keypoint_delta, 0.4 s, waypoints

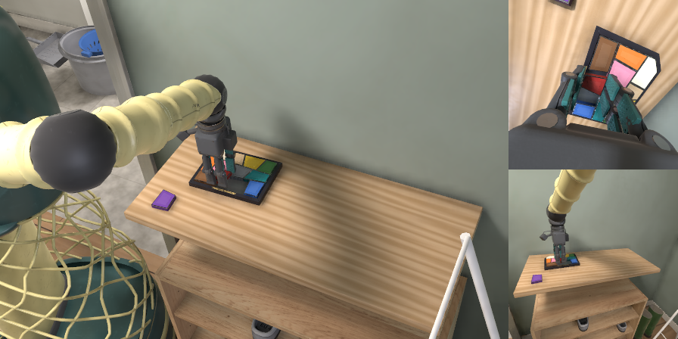R -181 1022 1021, 0 100 0, 36 0 93, 38. Base. Camera 1076, -7 71 70, 100 10 0

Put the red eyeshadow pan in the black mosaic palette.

R501505501503500504499500496 B500500500
